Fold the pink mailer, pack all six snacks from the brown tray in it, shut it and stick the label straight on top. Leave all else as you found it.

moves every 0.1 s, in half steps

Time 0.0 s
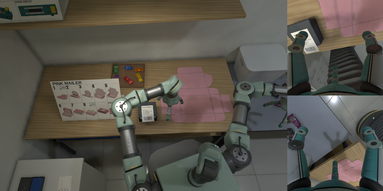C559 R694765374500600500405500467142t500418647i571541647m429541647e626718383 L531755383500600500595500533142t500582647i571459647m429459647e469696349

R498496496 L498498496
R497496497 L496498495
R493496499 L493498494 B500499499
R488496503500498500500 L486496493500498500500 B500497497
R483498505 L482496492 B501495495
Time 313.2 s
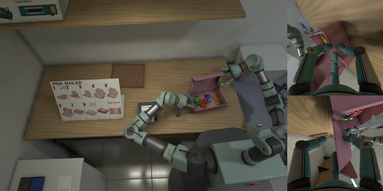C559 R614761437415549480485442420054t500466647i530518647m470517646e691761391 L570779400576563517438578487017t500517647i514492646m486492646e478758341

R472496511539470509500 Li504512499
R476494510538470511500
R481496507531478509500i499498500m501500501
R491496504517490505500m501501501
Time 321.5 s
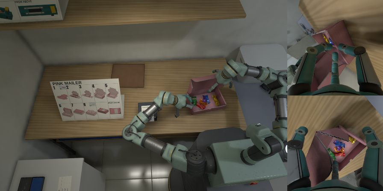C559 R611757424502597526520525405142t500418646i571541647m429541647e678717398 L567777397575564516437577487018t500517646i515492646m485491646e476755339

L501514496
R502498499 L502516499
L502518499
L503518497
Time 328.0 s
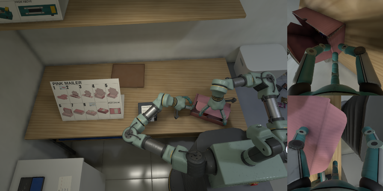C559 R598760372512598482448491415142t500419647i571541647m429541647e657718399 L568780397577562516439579487021t500518646i514486647m484491646e476758338

hold
R500504500 Li493538485
hold
hold
R499506504501510496500
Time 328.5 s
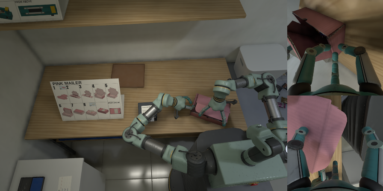C559 R597761372508598483447489416142t500419647i571541647m429541647e658720400 L568780397577562516439579487021t500518646i514486647m484491646e476758338

R495510505504518493500t500500501 Li492539484
R493514504505526491500
R493514504505528491500t500501500
R495516505505530491500
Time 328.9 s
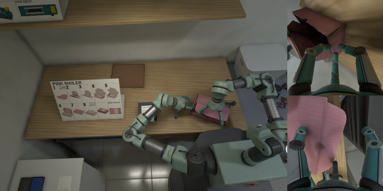C559 R596763373510598484437494423142t500417647i571541647m429542647e656721400 L568780397577562515439579487020t500518646i514486647m484491646e476758338

R496516507507530490500t500502500 Li491539484
R498518508509532490500m498498499
R500520508510532493500
R502522507510530494500t500504502m496497499 Li491539483
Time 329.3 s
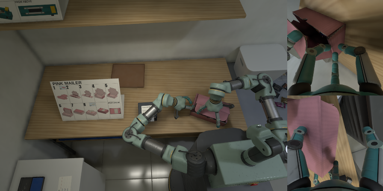C559 R596766374513598488425502434142t500416645i571541647m431543647e654721399 L568780397577562515439579487020t500518646i514486647m484491646e476758338

R507524506512526495500m496496499
R507528504517518499500
R508530502520508502500e499520502
R506524500517504505500t500503501m497495500
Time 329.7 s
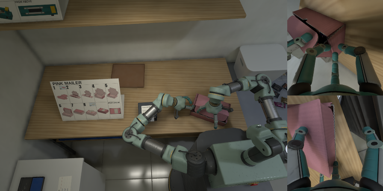C559 R596770374514599496419509442142t500418647i571541647m430543646e653723400 L568780397577562515439579487020t500518646i513486647m484491646e476758338

Li490539482
R503508503503502503500m497494500
hold
hold
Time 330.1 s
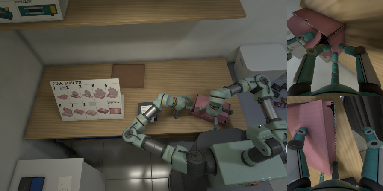C559 R596772374513599500419511442142t500419647i571541647m429542646e653724400 L568780397577562515439579488020t500518646i513486647m484491646e476758338

Rt500503502m497494501
hold
R503504503500502506500m497494501
R504508501504498516500t500503501 Li490539482
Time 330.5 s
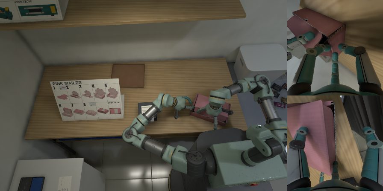C559 R596772374513599501419511442142t500419647i571541647m429542647e653724400 L568780397577562515439579488020t500518646i513486647m484491646e476758338

R505512497506496524500m497494500
R505514495505494533500t500502500
R504514495503494534500m498496499
R502512492495496534500t500501500m499498499
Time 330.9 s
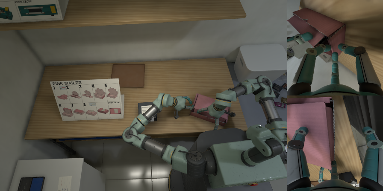C559 R597773373500600505420502440142t500418646i571541647m427537647e658729400 L568780397577562515439579488020t500518646i513486647m484491646e476758338

R500512492485498531500t500502501m499499499
R500512492480500528500m502504500
R502510494t500505502m502505500 Li490539481
R501502496490500512500t500505502
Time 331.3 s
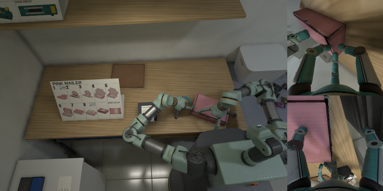C559 R596774372485599498421487440142t500417646i571541647m428539647e665738400 L568780397577562515439579487020t500518646i513487646m484491646e476758338

hold
Rt500505502 Li490539482
hold
hold
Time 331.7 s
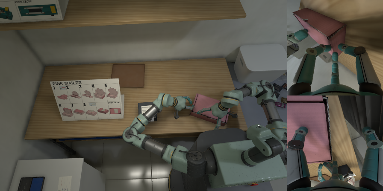C559 R596774371484599497421485440142t500418647i571541647m429541647e666739400 L568780396577562515439578488019t500518646i512487646m484491646e476758338

hold
hold
R499504498
R497506495
R495508495
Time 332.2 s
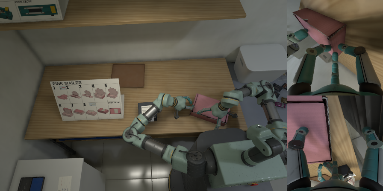C559 R596774371483599497421485440142t500419647i571541647m429541647e666740400 L568780396577562515439578488019t500518646i512487646m484491646e476758338

R495508495
R498508499498494501500
R505506505498490501500
R511506513498484501500
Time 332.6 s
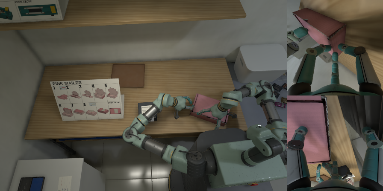C559 R596775370485599497422486438142t500418647i571541647m429541647e665739400 L568780396577562515439578488019t500518646i512487646m484491646e476758338

R515504521497480503500t500505502 Li491539483
R515506527497474503500
R517506530496472505500
R515508529496472505500t500499500
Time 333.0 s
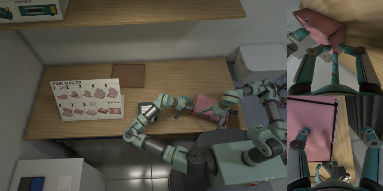C559 R599774374486599495430487430142t500424649i571541647m429541647e669737400 L568780396577562515439578488019t500518646i512486646m484491646e476758338

R513508527496476505500t500498499
R509510519t500496499
Rt500495498
hold
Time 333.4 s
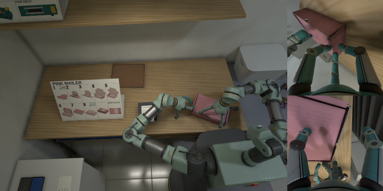C559 R600774376486599494437487424142t500425649i571541647m429541647e672736400 L568780396577562515439578488019t500518646i512487646m484491646e476758338

Rt500493498
hold
Rt500493498 Li492539483
R501506504495496503500 L497522503
R501500504t500494498 L497516503
R501492502t500494498 L497508503
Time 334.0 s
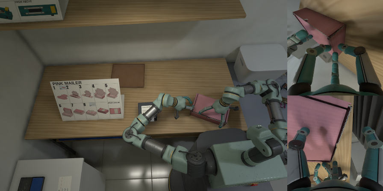C559 R600774377486599494438486423142t500420647i571541647m429541647e673736400 L568780397577562515439578487019t500518646i512487646m484491646e476758338

R502482501 L497500503
R501470498 L496490501i492538483
R501458498 L494480498i492536483
R513454504500496500500 L472464488514504508500
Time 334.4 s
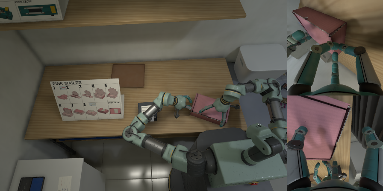C559 R601771377485599492438485423142t500417646i571541647m429541647e673734400 L567778397576564515438577486022t500519647i511517637m484491646e476757339

R541458516504490495500t500501500 L441430473543512510500i503489506
R572466526507486491500 L404412456567520515500i505479509
R586472535509482490500 L385404445578524518500i505477509
R587474537509480490500 L378410440580526518500
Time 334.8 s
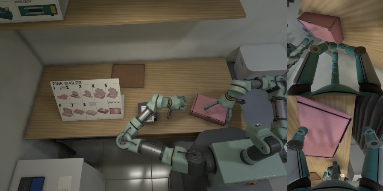C559 R609765381489599494443489418142t500418646i571541647m429541647e681727398 L554766392573562528433573515017t500518647i514501644m484491646e467748324

R587474539510480488500 L378422439580526518500i501491502
R581476535510482488500 L379442441577524515500i500495501
R576478532509484490500 L387462445570522516500
R569482528509484490500 L391476453565520514500e508410361
